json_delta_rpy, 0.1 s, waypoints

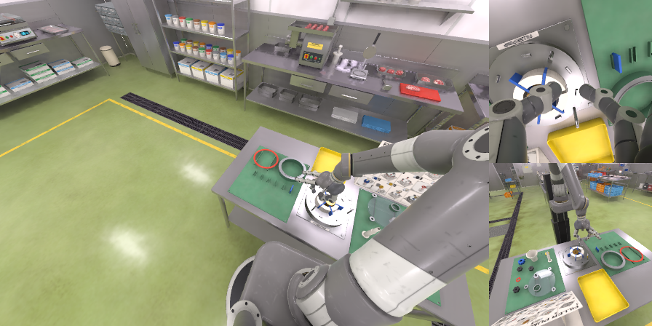R 505 1 155, 4 9 -100, 44 89 10, 24, tips 0 -25 176, 30 122 160, 0 22 178, -30 124 157. Base. Camera 8 187 911, 55 25 -80, 41 -91 0

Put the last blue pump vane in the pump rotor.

{"arm": {"position": {"x": 45.6, "y": 62.9, "z": 5.5}, "rotation": {"roll": -0.3, "pitch": 0.0, "yaw": 12.1}, "grip": 0.15, "thumb": {"thumb_x": 0.0, "thumb_y": -0.4, "thumb_z": -0.1}, "index": {"index_x": 0.0, "index_y": 3.8, "index_z": -3.7}, "middle": {"middle_x": 0.0, "middle_y": -0.5, "middle_z": 0.0}, "ring": {"ring_x": 0.0, "ring_y": -0.3, "ring_z": 0.7}}}
